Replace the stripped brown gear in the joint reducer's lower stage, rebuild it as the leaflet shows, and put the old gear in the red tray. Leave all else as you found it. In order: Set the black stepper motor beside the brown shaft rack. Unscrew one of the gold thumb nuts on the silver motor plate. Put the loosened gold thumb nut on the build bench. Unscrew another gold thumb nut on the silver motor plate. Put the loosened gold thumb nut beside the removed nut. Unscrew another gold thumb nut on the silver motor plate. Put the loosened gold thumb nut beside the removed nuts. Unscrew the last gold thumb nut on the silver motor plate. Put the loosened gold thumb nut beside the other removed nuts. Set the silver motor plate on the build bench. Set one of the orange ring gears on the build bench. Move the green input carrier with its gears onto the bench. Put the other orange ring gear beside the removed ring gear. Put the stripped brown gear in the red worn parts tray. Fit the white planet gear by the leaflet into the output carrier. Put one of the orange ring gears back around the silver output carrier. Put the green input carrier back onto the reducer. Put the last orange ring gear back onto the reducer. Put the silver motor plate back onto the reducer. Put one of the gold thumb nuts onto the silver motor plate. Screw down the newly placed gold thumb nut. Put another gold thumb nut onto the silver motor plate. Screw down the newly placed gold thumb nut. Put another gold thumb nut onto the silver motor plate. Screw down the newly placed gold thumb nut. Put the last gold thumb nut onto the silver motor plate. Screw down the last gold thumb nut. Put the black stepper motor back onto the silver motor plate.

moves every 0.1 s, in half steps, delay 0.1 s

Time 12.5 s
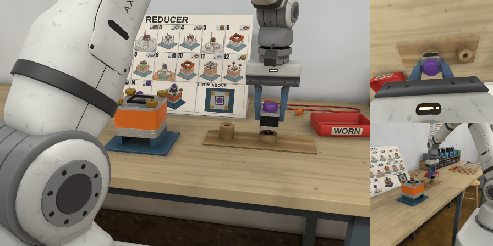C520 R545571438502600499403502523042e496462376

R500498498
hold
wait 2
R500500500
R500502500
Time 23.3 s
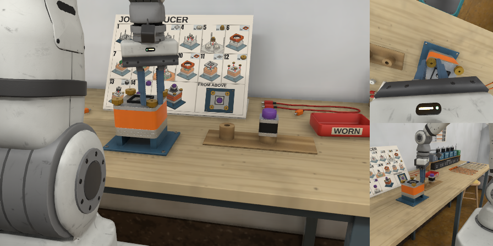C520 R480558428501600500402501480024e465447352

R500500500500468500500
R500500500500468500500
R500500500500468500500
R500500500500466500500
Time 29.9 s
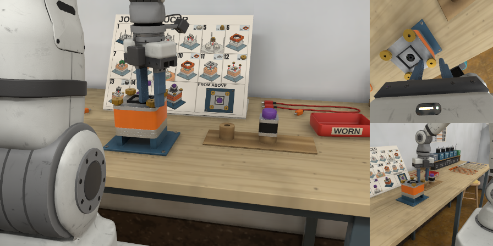C520 R481558428499600501572501431038e465447352

R500500500500556500500
R500500500500564500500
R502500500500566500500
R502500500500566500500
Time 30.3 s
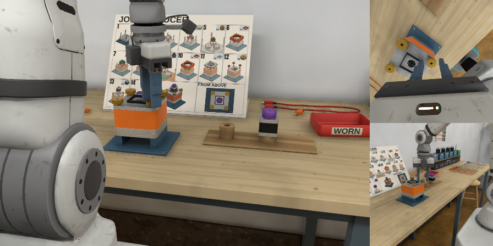C520 R480558428499600501541502409038e465447352

R500500500500566500500
R500500500500566500500
R500500500500566500500
R500500500500478500500
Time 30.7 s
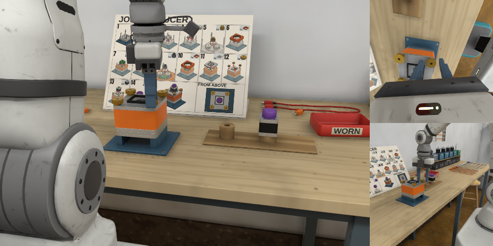C520 R480558428500600502495502400038e465447352

hold
hold
hold
hold
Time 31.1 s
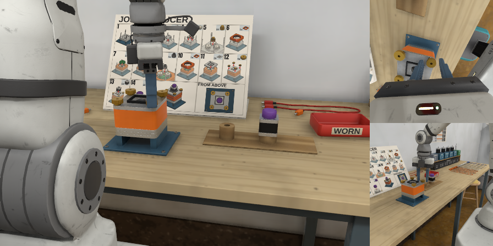C520 R480558428500600502510502401038e465447352

R500500500500498500520
R500500500500494500500
R500500500500492500500
R500500500500490500500
R500500500500490500500
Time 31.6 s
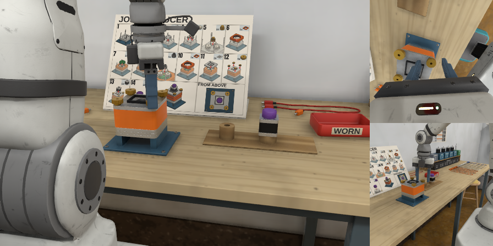C520 R480558428500600502515502401056e465447352

R500500500500492500500
R500500500500492500500
R500500500500492500500
R500500500500492500500
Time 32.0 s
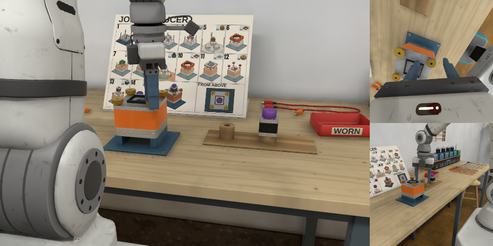C520 R480558428500600502521502402058e465447352

R500500500500494500500
hold
hold
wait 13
R500500500500512500500
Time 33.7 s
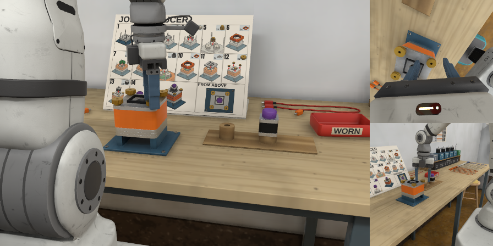C520 R480558428500600502524502403058e465447352

R500500500500536500500
R500500500500554500500
R500500500500560500500
R502500500500560500500
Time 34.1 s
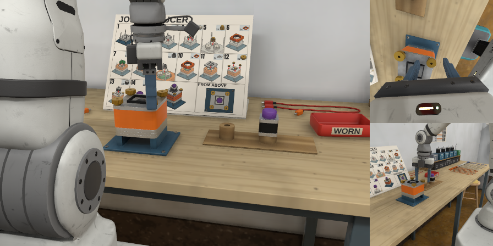C520 R480558428500600502503502400058e465447352

R500500500500560500500
R500500500500560500500
R500500500500560500500
R500498500500560500500
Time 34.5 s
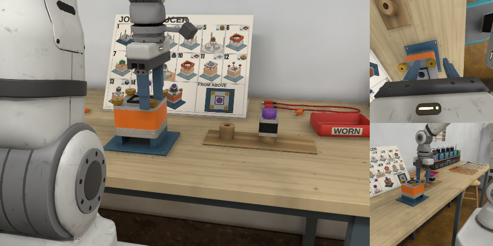C520 R480558428501600502461502408058e465447352

R500498500500560500500
R500500500500560500500
R500500498500560500500
R500500498498560500500
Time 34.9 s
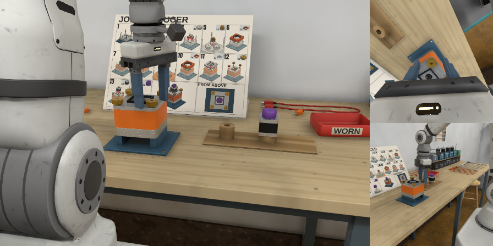C520 R480558428501600502426502432058e465447352

R500500500500560500500
R500500502500560500500
R500500500500560500500
R500498500500560500500
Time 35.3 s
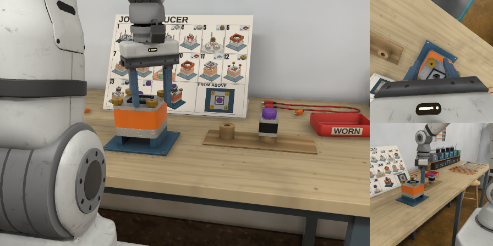C520 R480558428502600501405502469058e465447352

R500500500500560500500
R500500500500560500500
R500500500500560500500
R500500500500560500500
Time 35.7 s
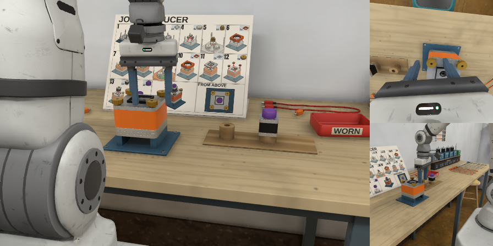C520 R480558428502600500401502511058e465447352

R500500500500560500500
R500500500500560500500
R502500502500560500500
R505500505500478500500
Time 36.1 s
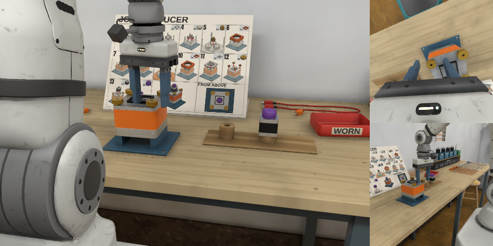C520 R480558428501600498414502551058e465447352

hold
hold
R498502498
hold
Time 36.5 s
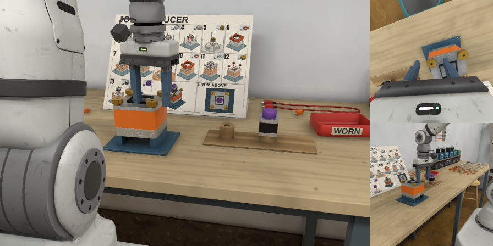C520 R480558428501600499410502543058e465447352

R500502500500500500529
R500502500500496500500
R500500500500492500500
R498500500500490500500
R498500500500492500500
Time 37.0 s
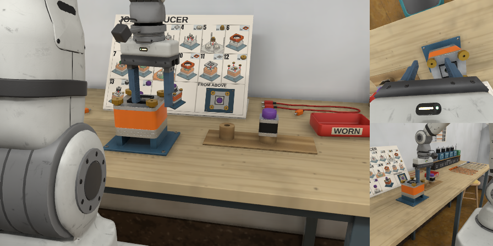C520 R480558428501600499408502540071e465447352

R500502500500492500500
R500502500500492498500
R500500500498490498500
R500500498498490500500
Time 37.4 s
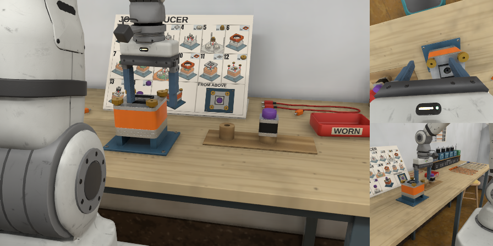C520 R480558428501600499406502535087e465447352

R500500500500492500500
hold
hold
hold
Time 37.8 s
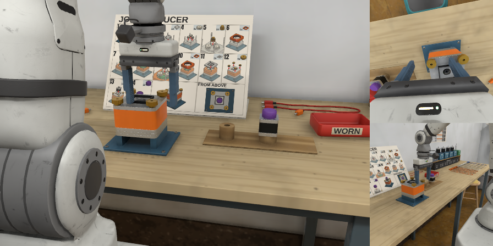C520 R480558428502600499405502530087e465447352

hold
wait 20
R500498500500510500500
R502498500500526500500
R502498500500538500500
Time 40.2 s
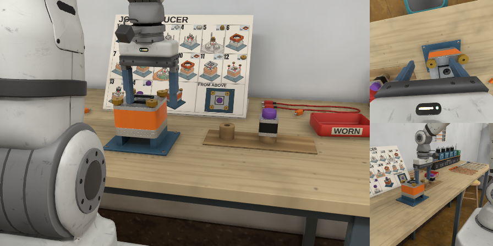C520 R480558428502600499405502532087e465447352

R502500500500542500500
R500502502500544500500
R500500500500544500500
R500500500500484500500
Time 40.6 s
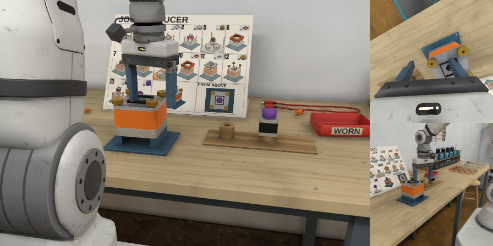C520 R480558428501600498418502557087e465447352

hold
hold
hold
hold
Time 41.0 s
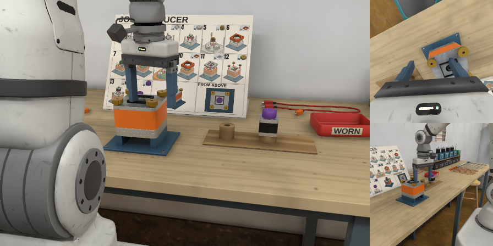C520 R480558428501600499414502551087e465447352

R500500500500496500523
R500500500500494500500
R500500500500492500500
R500500500500490500500
R500500500500490500500
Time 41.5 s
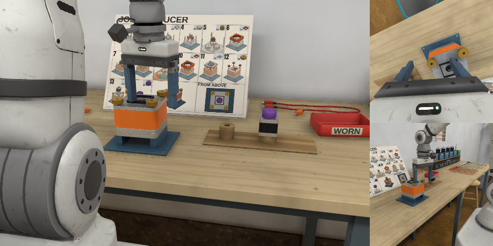C520 R480558428501600499412502548096e465447352

R500500500500492500500
R500500500500492500500
R500500500500492500500
R500500500500492500500
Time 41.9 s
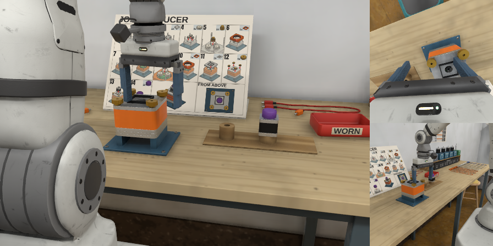C520 R480558428501600499410502543110e465447352

R500500498500494500500
hold
hold
hold
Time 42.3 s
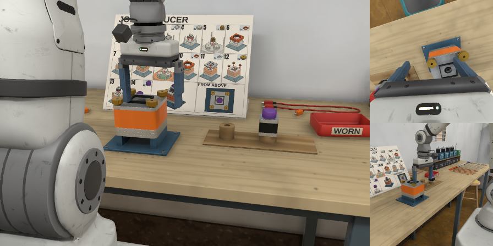C520 R480558428501600499408502539110e465447352

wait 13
R500500500500508500500
R500500500500520500500
R500500502500530500500
R500500502500534500500
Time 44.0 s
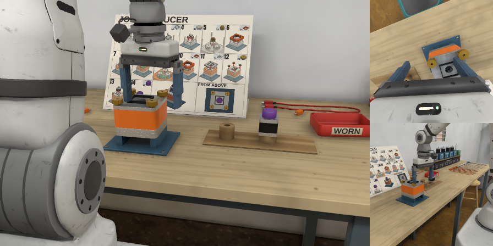C520 R480558428501600499412502547110e465447352

R500500502500534500500
R500500500500534500500
R500500500500488500500
hold
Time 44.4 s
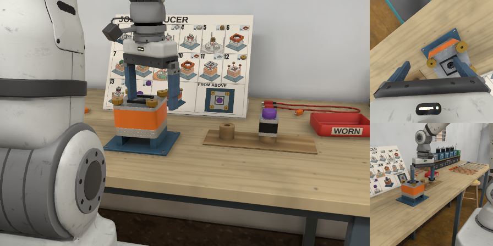C520 R480558428501600499424502565110e465447352

hold
hold
hold
R500500500500496500500
R500500500500492500500
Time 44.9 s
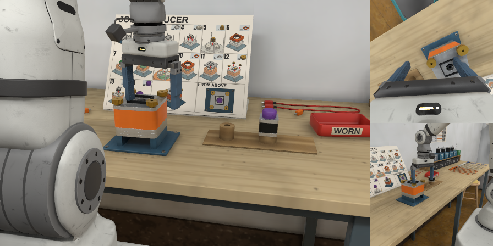C520 R480558428501600499417501555110e465447352

R500500500500492500500
R500500498500492500500
R500500498500492500500
R500500498500490500500
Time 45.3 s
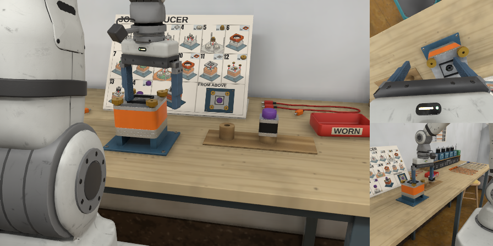C520 R480558428501600499414501550110e465447352

R500500500500490500500
R500500500500492500500
R500500500500492500500
hold
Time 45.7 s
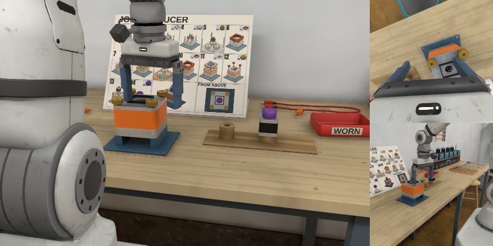C520 R480558428501600499411501545110e465447352

hold
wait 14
R500494500
R500490500
R500486500
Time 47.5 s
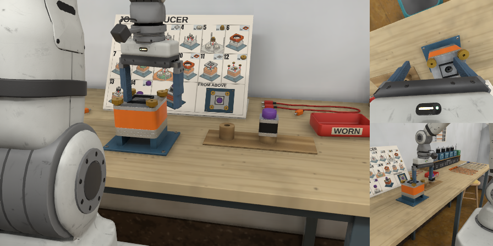C520 R480557428501600499410501543110e465447352

R500488500
R498488502
R498488502
hold
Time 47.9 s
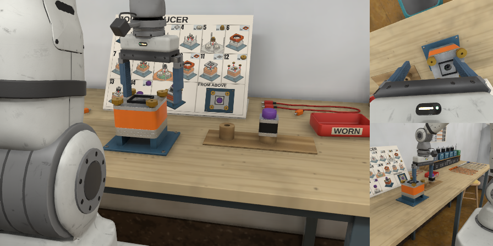C520 R480555428501600499410501543110e465446351

hold
hold
R500500500500504500500
R500500500500524500500
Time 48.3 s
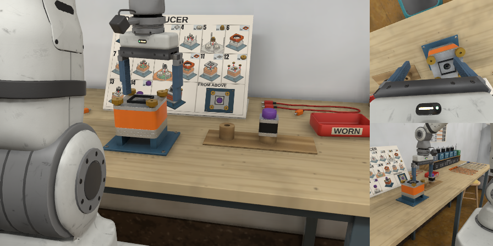C520 R480554429501600499410501543110e464446350

R500500500500544500500
R500500500500552500500
R500500500500536500500
hold
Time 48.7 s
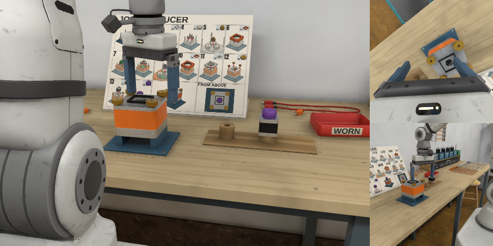C520 R480554429501600499426501567110e464446350

R502500498
R502498498500500500500
hold
hold
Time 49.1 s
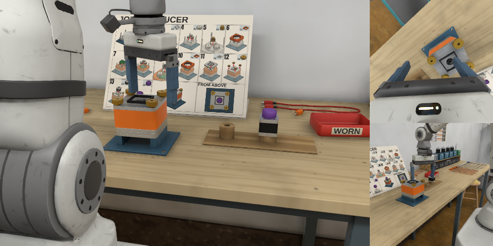C520 R481554428501600499428501569110e464446350

hold
R500504500
R500508500
R498512500
R498512500
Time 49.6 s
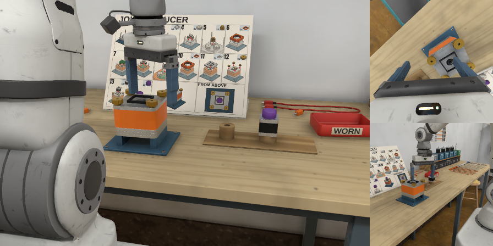C520 R481555428501600499428501569110e465446350

R500512500
R502512500
R502508500
R500504500
